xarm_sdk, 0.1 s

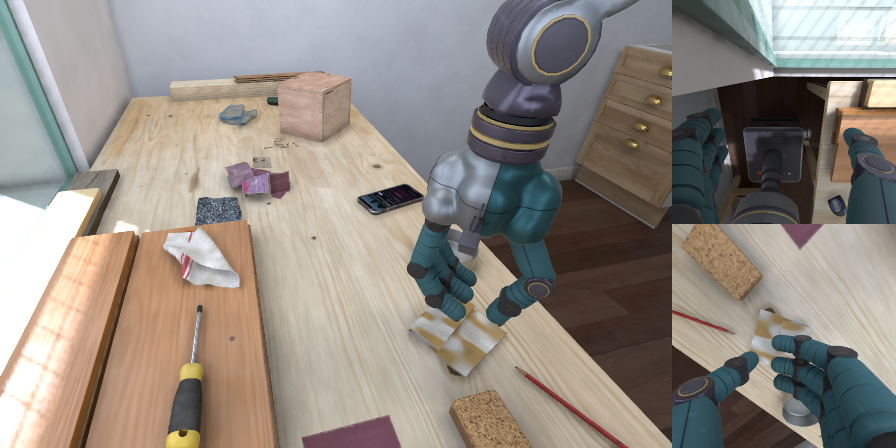R 32 -670 77, 0 -2 -100, 73 -69 2, 22, tips 0 -59 232, 37 -6 220, 0 -9 218, -37 -6 220. L 646 -91 237, 0 0 -100, 0 -100 0, 202, tips 0 120 232, 37 -117 234, 0 -117 234, -37 -117 234. Camera 317 -334 480, -22 -79 -58, -97 26 2
right.set_servo_cartesian([31.6, -670.2, 76.7, 179.0, 0.7, 46.6])
right.set_gripper_position(93)
right.move_thumb(0.0, -59.0, 232.2)
right.move_index(36.8, -6.4, 220.4)
right.move_middle(0.0, -8.5, 217.6)
right.move_ring(-36.8, -6.1, 220.4)
left.set_servo_cartesian([646.5, -90.9, 237.0, -179.9, 0.2, 0.0])
left.set_gripper_position(850)
left.move_thumb(0.0, 119.6, 231.8)
left.move_index(36.8, -116.9, 234.5)
left.move_middle(0.0, -116.9, 234.5)
left.move_ring(-36.8, -116.9, 234.5)

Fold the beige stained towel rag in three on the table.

right.set_servo_cartesian([27.3, -661.4, 82.0, 179.6, 0.1, 71.1])
right.set_gripper_position(94)
right.move_thumb(0.0, -58.9, 232.3)
right.move_index(36.9, -6.0, 220.8)
right.move_middle(0.0, -9.2, 217.1)
right.move_ring(-36.9, -6.4, 220.2)
left.set_servo_cartesian([646.4, -91.5, 237.1, -180.0, 0.0, 0.0])
